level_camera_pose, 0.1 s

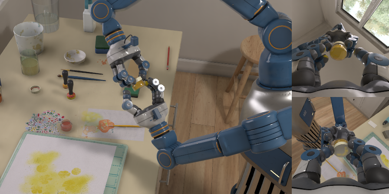R 7 873 1178, 48 66 -58, -76 -2 -65, 26, tips 0 -24 115, 17 24 117, -17 25 117. L 22 903 1150, -48 -67 57, -82 11 -56, 59, tips 0 41 115, 15 -41 117, -15 -40 117. Camera 1142, 3 63 78, 100 -5 0
R502718545548566442424498435026t500500500i500500500m500500500 L506726538452433557418511444059t500500500i500500500m500500500

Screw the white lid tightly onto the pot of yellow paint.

R502718545548566442424498435010t500512494i493488494m509489495 Li500501500
